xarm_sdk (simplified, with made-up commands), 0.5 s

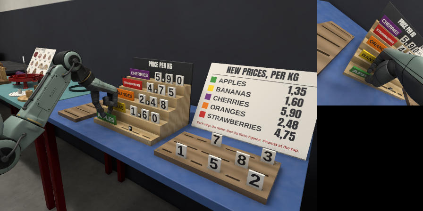R 491 162 65, 7 -1 -100, 99 14 7, 1, tips 19 41 149, 21 70 151, 8 53 78, -13 49 70. Base. Camera 189 -633 369, 56 77 -31, 81 -58 2
arm.set_servo_cartesian([491.1, 162.3, 65.0, 176.0, 1.0, 98.2])
arm.set_gripper_position(9)
arm.move_thumb(18.7, 41.5, 149.0)
arm.move_index(21.3, 70.2, 150.6)
arm.move_middle(8.4, 53.5, 78.3)
arm.move_ring(-13.5, 49.5, 69.9)
base.move(0.0, 0.0, 0.0)

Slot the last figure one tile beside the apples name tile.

arm.set_servo_cartesian([510.1, 79.3, 92.8, 175.2, 1.1, 98.6])
arm.set_gripper_position(43)
arm.move_thumb(19.7, 38.5, 149.0)
arm.move_index(21.3, 74.2, 150.6)
arm.move_middle(8.5, 51.7, 86.5)
arm.move_ring(-13.4, 48.5, 79.6)
base.move(-0.2, 0.0, 0.0)
